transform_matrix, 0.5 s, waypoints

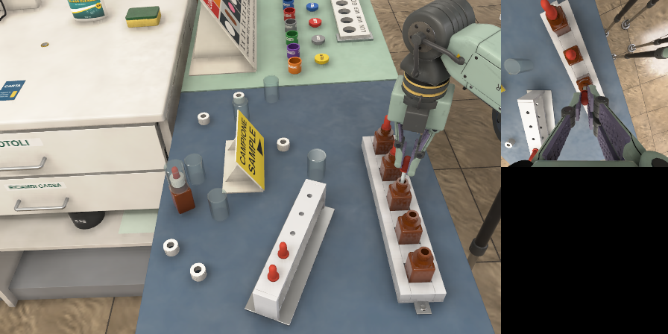R 470 79 143, 0 0 -100, -92 40 0, 10. Base. Camera 697 639 715, 5 -70 -71, -100 1 -8
matrix: -0.402 -0.916 0.004 0.470 -0.916 0.402 0.001 0.079 -0.002 -0.004 -1.000 0.143; gripper: 0.010
base: 0.000 0.000 0.000

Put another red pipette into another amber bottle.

matrix: -0.401 -0.916 0.004 0.469 -0.916 0.401 0.000 0.080 -0.002 -0.004 -1.000 0.137; gripper: 0.007
